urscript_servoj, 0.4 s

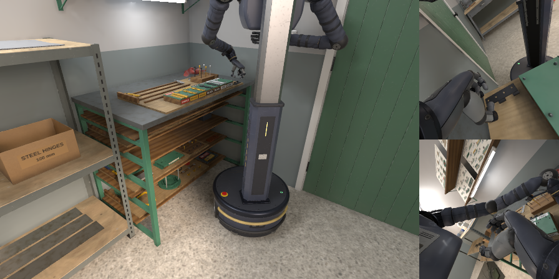R joints 6 45 -43 122 129 -50 3, 236 -8 1221, -75 66 9, 66 75 -1, 45, tips 15 17 124, 21 77 125, 4 77 125, -12 78 122, -27 80 109. L joints 42 14 -61 55 82 -81 -97, 452 58 905, -8 5 -100, 59 81 -1, 19, tips 17 -23 106, 17 -71 107, 6 -44 74, -10 -40 66, -21 -39 59. Torso joints 935. Base. Camera -1298 386 1314, 88 -6 -46, -6 -100 1
servoj([0.1069, 0.7870, -0.7542, 2.1328, 2.2583, -0.8697, 0.0505]) # right
rq_move(135) # right
set_thumb([0.015, 0.017, 0.124]) # right
set_index([0.021, 0.077, 0.125]) # right
set_middle([0.004, 0.077, 0.125]) # right
set_ring([-0.012, 0.078, 0.122]) # right
set_little([-0.027, 0.080, 0.109]) # right
servoj([0.7297, 0.2368, -1.0730, 0.9517, 1.4381, -1.4135, -1.6966]) # left
rq_move(205) # left
set_thumb([0.017, -0.023, 0.106]) # left
set_index([0.017, -0.071, 0.107]) # left
set_middle([0.006, -0.044, 0.074]) # left
set_ring([-0.010, -0.040, 0.066]) # left
set_little([-0.021, -0.039, 0.059]) # left
set_torso([0.935])
set_base([0.000, 0.000, 0.0000])

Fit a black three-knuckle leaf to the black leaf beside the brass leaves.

set_thumb([0.015, 0.016, 0.124]) # right
set_index([0.021, 0.078, 0.126]) # right
set_middle([0.004, 0.076, 0.125]) # right
set_ring([-0.012, 0.077, 0.122]) # right
servoj([0.7191, 0.2405, -1.0770, 0.9519, 1.4287, -1.4036, -1.7017]) # left
rq_move(196) # left
set_thumb([0.016, -0.019, 0.106]) # left
set_index([0.016, -0.075, 0.107]) # left
set_middle([0.006, -0.044, 0.073]) # left
set_little([-0.021, -0.039, 0.060]) # left
set_base([0.000, 0.000, 0.0004])
